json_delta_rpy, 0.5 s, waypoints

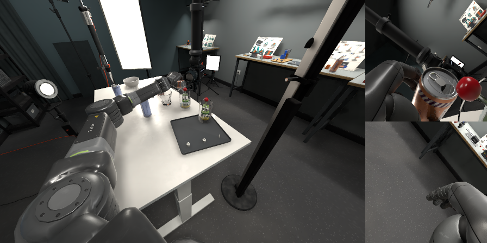R 356 -429 300, 0 0 -100, 100 0 0, 96, tips 15 -12 123, 21 106 124, 4 106 125, -13 107 122, -28 104 102. L 689 603 146, 60 39 -70, -75 -3 -66, 42, tips 15 -17 124, 24 -73 125, 6 -75 125, -10 -42 56, -22 -41 51. Base. Head 39 36. Camera 93 56 462, 59 52 -62, 63 -77 -4

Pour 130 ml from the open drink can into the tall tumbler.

{"right": {"position": {"x": 0.0, "y": 0.2, "z": 0.1}, "rotation": {"roll": 0.1, "pitch": -0.1, "yaw": 0.0}}, "left": {"position": {"x": 0.5, "y": 0.2, "z": -0.5}, "grip": 0.29, "thumb": {"thumb_x": 0.9, "thumb_y": -26.1, "thumb_z": -6.6}, "index": {"index_x": -1.2, "index_y": 12.4, "index_z": -2.9}, "middle": {"middle_x": 0.4, "middle_y": 13.7, "middle_z": -4.1}, "ring": {"ring_x": -0.5, "ring_y": 0.5, "ring_z": 0.4}, "little": {"little_x": 0.8, "little_y": 0.9, "little_z": 0.8}}, "base": {"forward": 0.1, "left": 0.1, "turn_left": 0.0}, "head": {"pan": -0.1, "tilt": -0.1}}
